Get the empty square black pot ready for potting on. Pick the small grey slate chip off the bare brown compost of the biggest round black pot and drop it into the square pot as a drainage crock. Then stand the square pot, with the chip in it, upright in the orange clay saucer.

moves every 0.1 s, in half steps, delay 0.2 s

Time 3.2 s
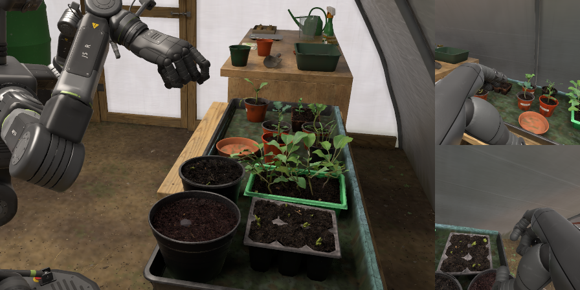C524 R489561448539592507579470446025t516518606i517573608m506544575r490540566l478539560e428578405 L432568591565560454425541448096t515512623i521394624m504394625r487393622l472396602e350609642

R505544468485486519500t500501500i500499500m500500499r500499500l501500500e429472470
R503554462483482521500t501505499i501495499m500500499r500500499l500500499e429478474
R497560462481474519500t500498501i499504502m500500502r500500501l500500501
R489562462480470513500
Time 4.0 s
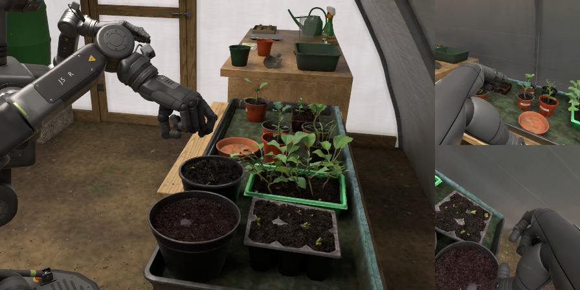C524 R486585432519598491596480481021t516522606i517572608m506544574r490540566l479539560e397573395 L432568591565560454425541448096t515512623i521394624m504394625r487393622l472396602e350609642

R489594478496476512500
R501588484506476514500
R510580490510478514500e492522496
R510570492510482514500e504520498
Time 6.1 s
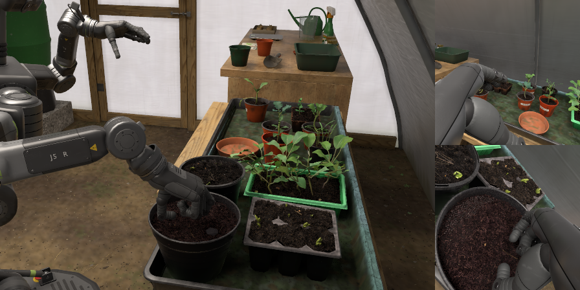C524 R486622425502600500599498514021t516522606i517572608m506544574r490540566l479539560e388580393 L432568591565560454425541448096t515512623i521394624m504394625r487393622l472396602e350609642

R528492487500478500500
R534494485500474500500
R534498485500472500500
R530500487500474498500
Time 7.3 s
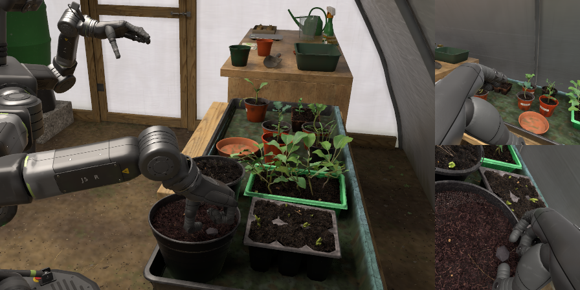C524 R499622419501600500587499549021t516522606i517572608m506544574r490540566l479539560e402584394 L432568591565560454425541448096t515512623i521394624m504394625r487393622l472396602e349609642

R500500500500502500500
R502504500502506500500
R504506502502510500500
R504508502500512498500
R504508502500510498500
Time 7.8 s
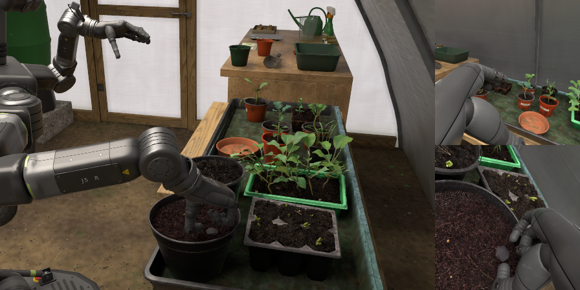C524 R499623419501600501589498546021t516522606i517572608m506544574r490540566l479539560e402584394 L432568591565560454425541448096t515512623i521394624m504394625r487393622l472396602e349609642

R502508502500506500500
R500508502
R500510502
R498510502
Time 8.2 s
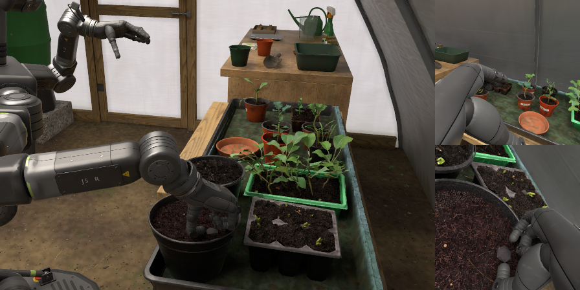C524 R500625419502600501591498541021t516522606i517572608m506544574r490540566l479539560e402583394 L432568591565560454425541448096t515512623i521394624m504394625r487393622l472396602e349609642

R498510502
R498496502
hold
R500498500
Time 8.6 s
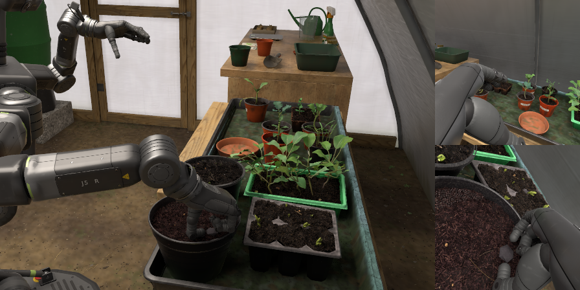C524 R500626419502600501591498541021t516522606i517572608m506544574r490540566l479539560e402583394 L432568591565560454425541448096t515512623i521394624m504394625r487393622l472396602e350609642

hold
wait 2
Rt501504500i501496500
Rt501505500i501495500
Ri501495500
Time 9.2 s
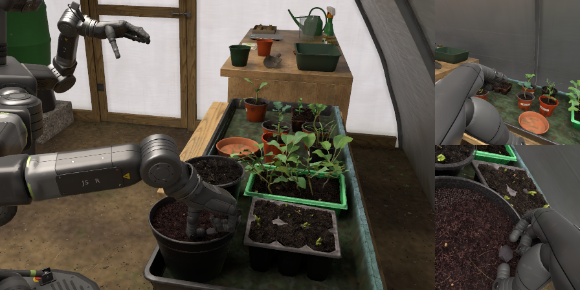C524 R500626419502600501591498541021t516522606i517572608m506544574r490540566l479539560e402583394 L432568591565560454425541448096t515512623i521394624m504394625r487393622l472396602e350609642

R498500502i500495500
Rt500502500i500495500
Rt500502500i500495500
Rt500503500i500495500
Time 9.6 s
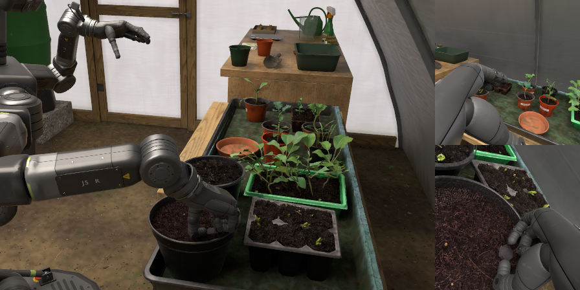C524 R500626419502600501591498541013t517527606i518565608m506544574r490540566l479539560e402583394 L432568591565560454425541448096t515512623i521394624m504394625r487393622l472396602e350609642

R500500502t500504500i500495500
Rt501500500i500499500
Rt501502499i501498499m500500499r500500499l500500499
Rt501503498i501497498m500500497r500500497l500500498
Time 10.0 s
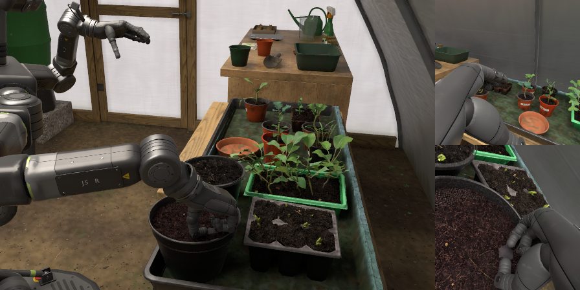C524 R500626419502600501591498541009t517529607i518561608m506544574r490540566l479539560e402583394 L432568591565560454425541448096t515512623i521394624m504394625r487393622l472396602e350609642

Rt500503499l501500497
Ri500496498m500500497r500500497
R500498502m500500497r500500497l501501498
R500490502i501495498m500500497r500500497l500500498
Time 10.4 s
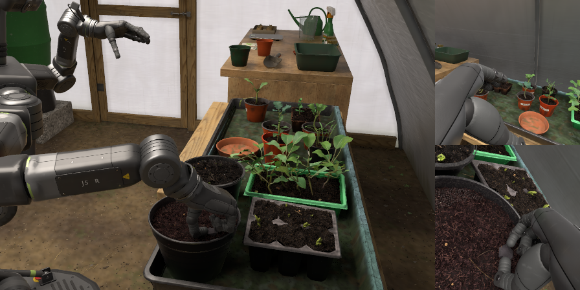C524 R500626419502600501591498541008t518530606i518562608m506544571r490540563l479539557e402583394 L432568591565560454425541448096t515512623i521394624m504394625r487393622l472396602e350609642

R500480502t500503498i501494497m500500497r500500497l500500498
R498466508498498498500i501493497m500500497r500500497l500500498
R499452518496496494500
R499440534494490490500t500503498m500500497r500501498l500501498
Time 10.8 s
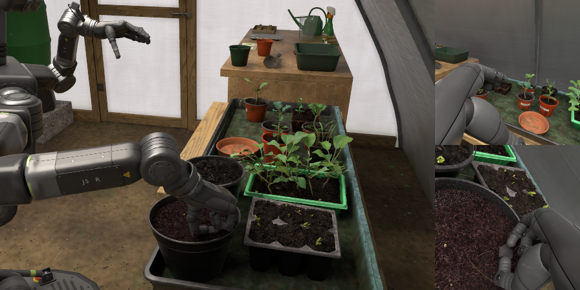C524 R500624419502600501591498541008t518530606i518562608m506544567r490540560l479539554e402583394 L432568591565560454425541448096t515512623i521394624m504394625r487393622l472396602e350609642

R500432548490486486500
R498432568487482482500
R499438584485478478500m500501498r500501499l500501499
R497454598485478478500
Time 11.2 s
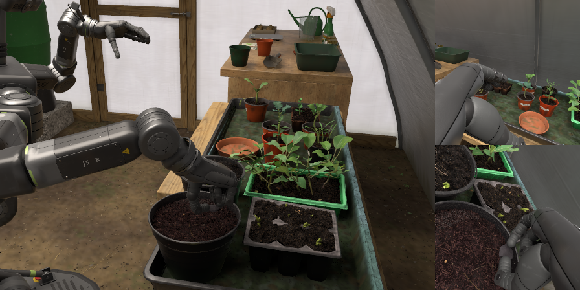C524 R501611426510599496587493549007t518531606i518562608m506544564r490541558l478540552e403582395 L432568591565560454425541448096t515512623i521394624m504394625r487393622l472396602e349609642

R495474606485478478500e528502507
R494488610485478478500r499501499l500501499e530506507
R494496614485476476500e538506511
R494502612485478478500
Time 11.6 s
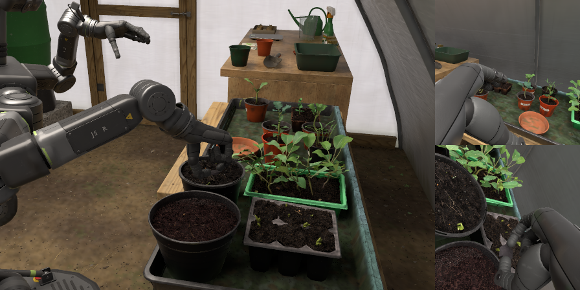C524 R501604446526596488577487563008t518531606i518562608m506545563r490542557l478541551e409582396 L432568591565560454425541448096t515512623i521394624m504394625r487393622l472396602e350609642

R496504612485478480500
R500506612486478488500
R504506612486478496500
R508508612488478502500
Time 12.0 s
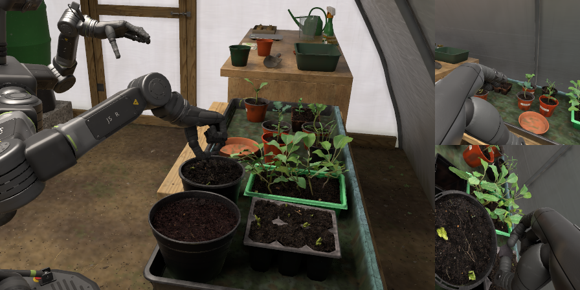C524 R501604469542589483563484576008t518531606i518562608m506545563r490542556l478542551e421582401 L432568591565560454425541448096t515512623i521394624m504394625r487393622l472396602e349609642

R510510610488478504500
R509514608486480506500
R509518602486480504500
R509532586488482504500
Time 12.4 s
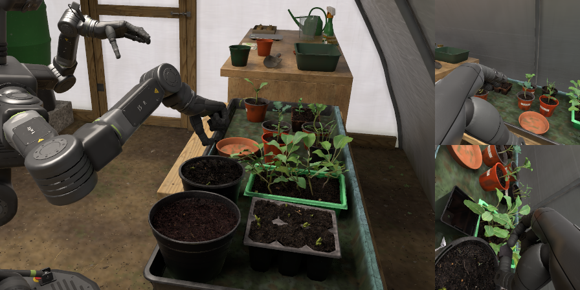C524 R503606492543588481551493586008t518531606i518562608m506545563r490542556l478542551e442586414 L432568591565560454425541448096t515512623i521394624m504394625r487393622l472396602e350609642

R508548564490484504500
R507558538490486502500
R505560518492486502500
R504556504494488502500
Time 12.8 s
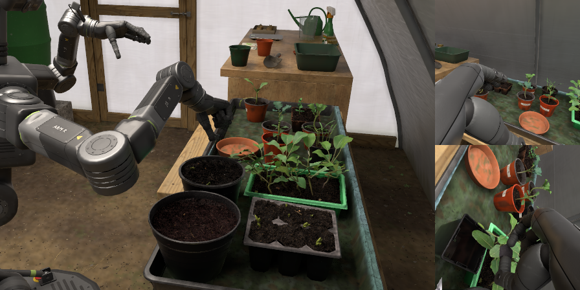C524 R505615508542588479540503592008t518531606i518562608m506545563r490542556l478542551e452590425 L432568591565560454425541448096t515512623i521394624m504394625r487393622l472396602e350609642

R502550500494490502500t499502499i502492496r500501499e498504496
R502538500494492500500
R500528500496494500500
R498516500498496500500
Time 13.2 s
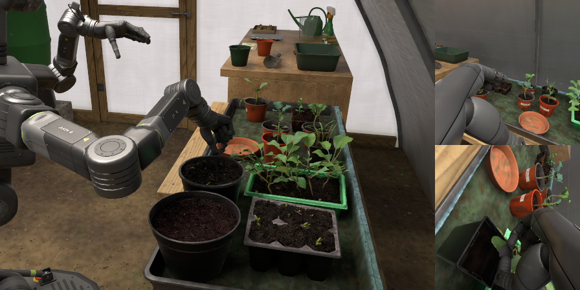C524 R507626509542588478533508594008t518531606i518562608m506545563r490543556l478542551e452591425 L432568591565560454425541448096t515512623i521394624m504394625r487393622l472396602e350609642

R498506498
hold
hold
hold
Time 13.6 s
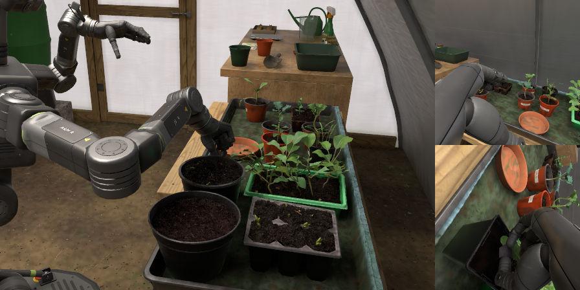C524 R507630509543587477530510595008t517530607i519562608m506545563r490543556l478542551e452592425 L432568591565560454425541448096t515512623i521394624m504394625r487393622l472396602e350609642

hold
hold
R496496500
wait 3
Rt500502499i501496498
Rt500501500i500499500
Rt500499500i500501500
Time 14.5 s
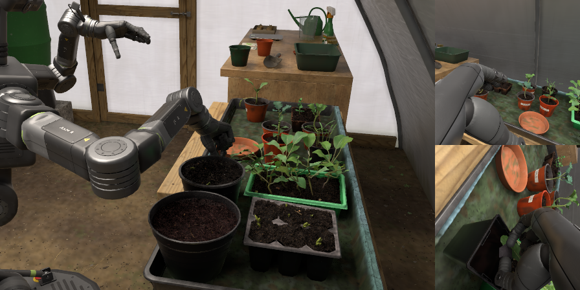C524 R507630509543587477530509595008t517530607i519562608m506545563r490543556l478542551e452592425 L432568591565560454425541448096t515512623i521394624m504394625r487393622l472396602e350609642

Rt500498500i500502500
Rt500497501i500503500
Rt500494501i499506500m500499503r500498502l501499502
Rt499491501i498510499m500499506r500499503l500499503
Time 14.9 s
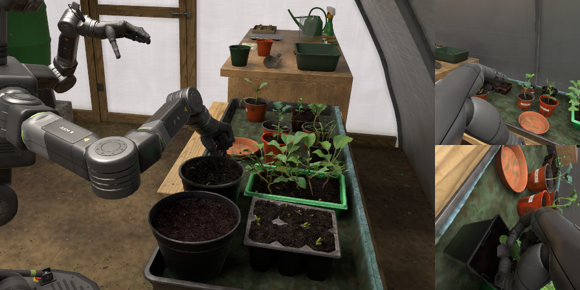C524 R507630509543587477530509595011t517529607i519564609m506545563r490543556l478542551e452592425 L432568591565560454425541448096t515512623i521394624m504394625r487393622l472396602e350609642

Rt499493500i498508499m500500506r500498507l500498503
Rt500497498m500500506l501498506
Rm500500506r500500503
R498496502t500500499r500500502l500500503
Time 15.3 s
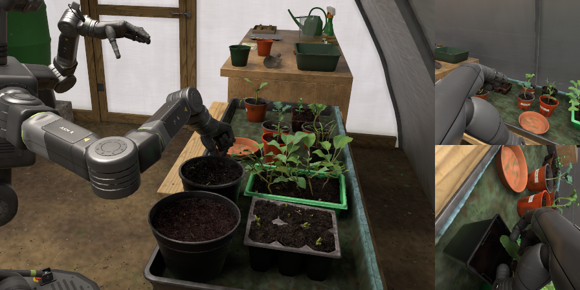C524 R507630509543587477530509595023t517520607i517573608m506544569r490540562l478540555e452592425 L432568591565560454425541448096t515512623i521394624m504394625r487393622l472396602e350609642

R498492506r500500502l500500502
R498488510500502502500m500500501r500500502
R496484514r500500502
R497482518500504500500
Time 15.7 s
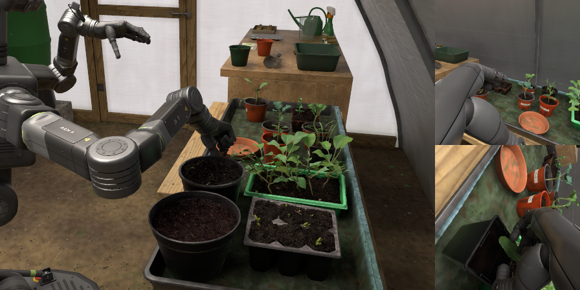C524 R507629510542588477531510595023t517520606i516574608m506544574r490541565l478539559e452592426 L432568591565560454425541448096t515512623i521394624m504394625r487393622l472396602e350609642

R499480518
R499484516
R498490508500502500500
hold
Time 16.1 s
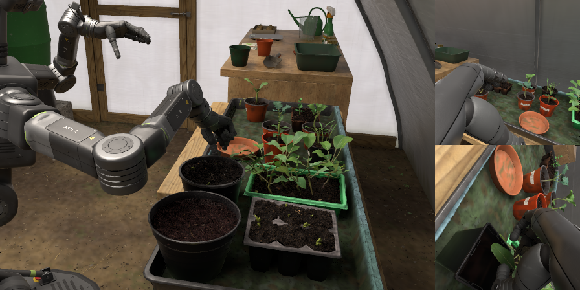C524 R507626514542588477532510594023t517520606i516574608m506544574r490540566l478539559e455592430 L432568591565560454425541448096t515512623i521394624m504394625r487393622l472396602e350609642

R498496500
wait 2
Rt500499503i500502504m500500503
Rt501493512i501511513m499503518
Rt501482517i503522517m498519539
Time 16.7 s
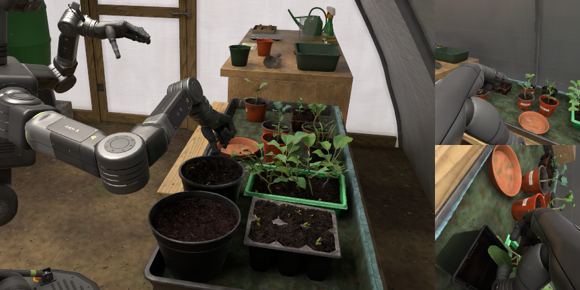C524 R507625514541588476533510594024t517520607i516574609m506544575r490540566l478539559e455592430 L432568591565560454425541448096t515512623i521394624m504394625r487393622l472396602e350609642

Rt499473513i505523511m500551545
Rt499477505i505516503m501553530
Rt498486499i504506500m502537509
Ri503504499m501519500
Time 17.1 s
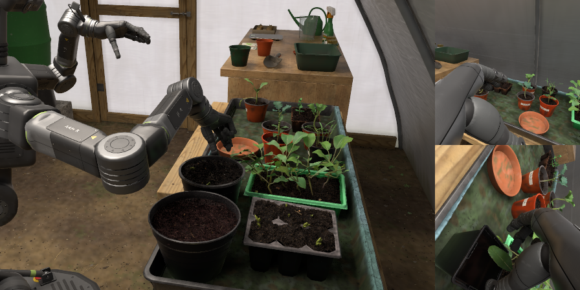C524 R507625514541588476533510594087t516493625i521601625m505588625r490540566l478539559e455592430 L432568591565560454425541448096t515512623i521394624m504394625r487393622l472396602e350609642

hold
Rt499502500i501499500m500498499
R498502508t500508501i500493500m500489499
R497510520500498500500t500513501i500489500m500488500
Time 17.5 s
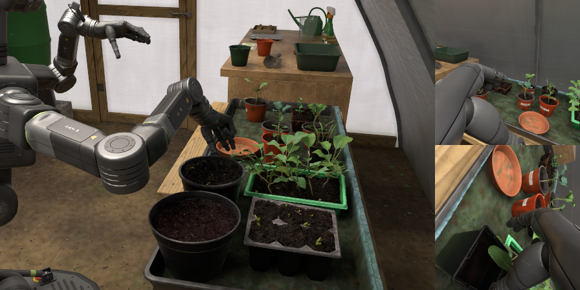C524 R507625514541588476533510594096t515489623i524603625m506604625r490540566l478539559e455592430 L432568591565560454425541448096t515512623i521394624m504394625r487393622l472396602e350609642

R497520526t500515500i500491499m500487500
R497524524500498498500t500511500i500491499m500494500
R497528518i500495500m500495500
R496532512i500497500
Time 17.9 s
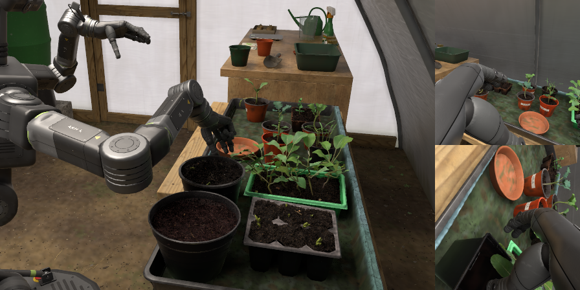C524 R507629518542588477532510594069t515505624i524590625m506589625r490540566l478539559e457594433 L432568591565560454425541448096t515512623i521394624m504394625r487393622l472396602e350609642

R496530506
R498522502
R498512500
hold
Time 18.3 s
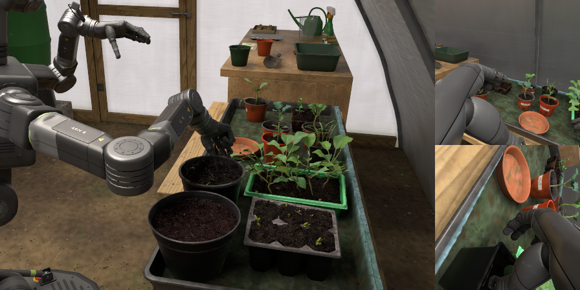C524 R507636520542588477532510594065t515507624i524587625m506587625r490540566l478539559e457596434 L432568591565560454425541448096t515512623i521394624m504394625r487393622l472396602e350609642

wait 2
Rt500505500i500495500m500496500
Ri500494500m500495500
Rt500505500i500494500m500495500
Rt500504500i500495500m500495500
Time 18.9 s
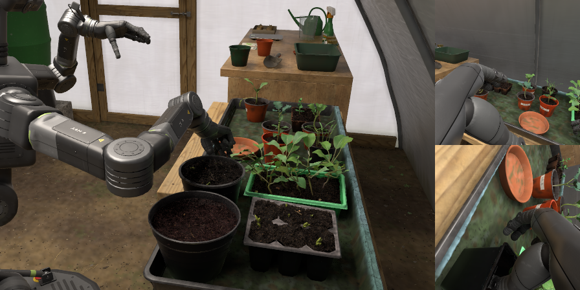C524 R507636520542588477532509594060t515510624i524584625m506585625r490540566l478539559e457596434 L432568591565560454425541448096t515512623i521394624m504394625r487393622l472396602e350609642

Rt500504500i500495500m500495500
Rt500504500i500495500m500495500
Rt500504500i500495500m500495500
Rt499504500i500495500m500495500
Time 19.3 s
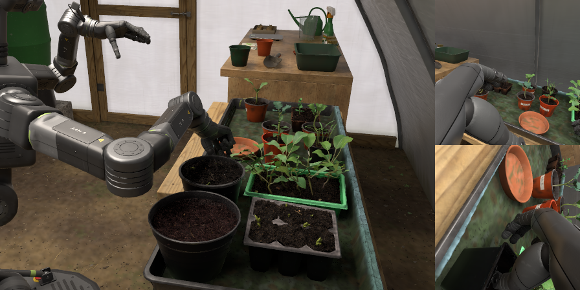C524 R507636520542588477532509594048t515515624i524577625m506578625r490540566l478539559e457596434 L432568591565560454425541448096t515512623i521394624m504394625r487393622l472396602e350609642

Rt499504500i500496500m500495500
Rt500504500i500496500m500495500
Rt500504500i500496500m500495500
Rt500504500i500496500m500495500
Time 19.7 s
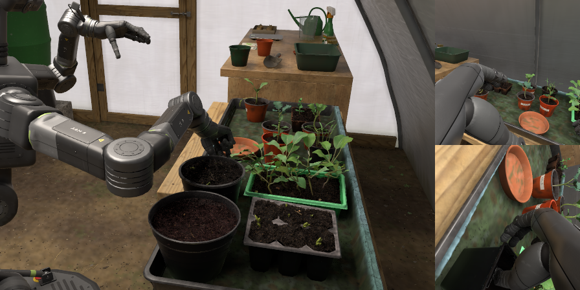C524 R507636520542588477532509594037t515519624i524571625m506572625r490540566l478539559e457596434 L432568591565560454425541448096t515512623i521394624m504394625r487393622l472396602e350609642

Rt500504500i500496500m500495500
Rt500504500i500496500m500495500
Rt500504500i500496500m500495500
Rt500504500i500496500m500495500
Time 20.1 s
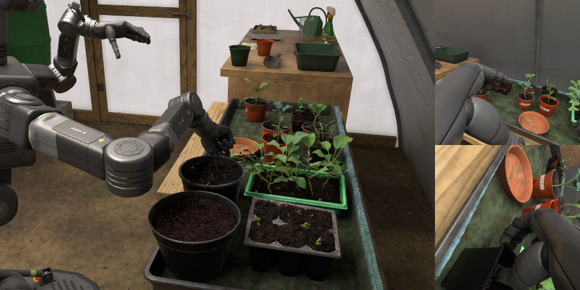C524 R507636520542588477532509594027t515524624i524566625m506565625r490540566l478539559e457596434 L432568591565560454425541448096t515512623i521394624m504394625r487393622l472396602e350609642

Rt500505500i500495500m500495500
Rt500505500i500495500m500495500
Rt500505500i500495500m500495500
Rt500505500i500495500m500495500
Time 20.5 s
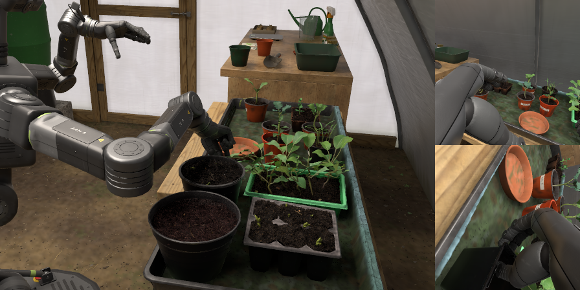C524 R507636520542588477532509594016t515529624i524561625m506559625r490540566l478539559e457596434 L432568591565560454425541448096t515512623i521394624m504394625r487393622l472396602e350609642

Rt500505500i500495500m500495500
Rt500505500i500495500m500495500
Rt500505500i500495500
Rt500505500
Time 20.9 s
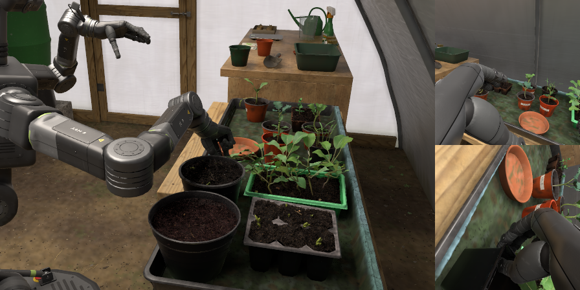C524 R507636520542588477532509594004t515535624i524555626m506553626r490540566l478539559e457596434 L432568591565560454425541448096t515512623i521394624m504394625r487393622l472396602e350609642

Rt500505498i499498499m500497498
Rt501510496i498495498m500494497r500500498l501500498
Rt501516493i498493496m499492495r500500497
Rt501515494m499493496r500500497l501500497
